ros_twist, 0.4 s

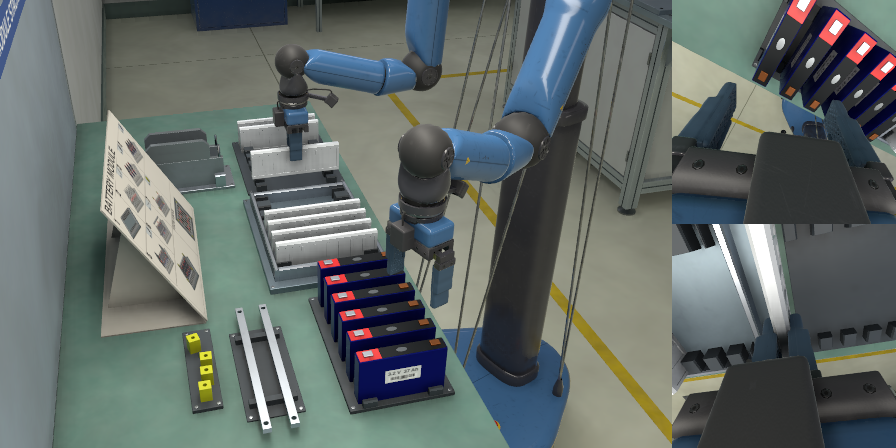R 387 -297 94, 0 -1 -100, -35 -94 1, 14. L 574 359 198, 0 0 -100, 0 -100 0, 94. Base. Camera 1218 1067 895, -48 -70 -53, -82 57 0

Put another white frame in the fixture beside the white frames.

right_twist: {linear: {x: 0.085, y: 0.210, z: 0.007}, angular: {x: 0.00, y: 0.00, z: 0.00}}
right_gripper: {position: 0.007}
left_twist: {linear: {x: 0.000, y: 0.000, z: 0.000}, angular: {x: 0.00, y: 0.00, z: 0.00}}
left_gripper: {position: 0.094}
cmd_vel: {linear: {x: 0.000, y: 0.000}, angular: {z: 0.000}}
